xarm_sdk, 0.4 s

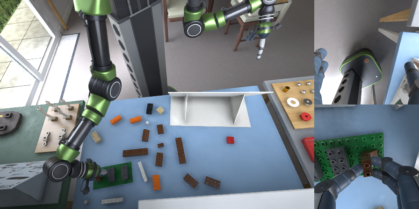R 329 -590 56, -4 -7 -100, -49 -87 8, 9, tips 0 -13 144, 12 13 146, -12 14 146. L 328 440 178, 0 0 -100, 82 -58 0, 126, tips 0 75 145, 12 -74 147, -12 -74 147. Base. Camera 634 -374 863, -46 24 -86, 60 79 -10
right.set_servo_cartesian([328.9, -590.3, 55.8, 175.3, 0.0, -29.1])
right.set_gripper_position(62)
right.move_thumb(0.0, -12.7, 143.7)
right.move_index(11.5, 13.2, 145.9)
right.move_middle(-11.5, 13.8, 145.7)
left.set_servo_cartesian([328.2, 440.4, 177.6, 180.0, 0.0, 54.8])
left.set_gripper_position(850)
left.move_thumb(0.0, 75.2, 145.4)
left.move_index(11.5, -74.1, 146.5)
left.move_middle(-11.5, -74.1, 146.5)
base.move(0.0, 0.0, 0.0)

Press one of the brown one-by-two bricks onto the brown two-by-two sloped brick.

right.set_servo_cartesian([326.7, -591.9, 49.4, 175.3, 0.1, -29.6])
right.set_gripper_position(0)
right.move_thumb(0.0, 9.4, 132.7)
right.move_index(11.5, -8.6, 135.0)
right.move_middle(-11.5, -7.0, 135.8)
left.set_servo_cartesian([328.2, 440.4, 177.3, 179.9, 0.1, 54.8])
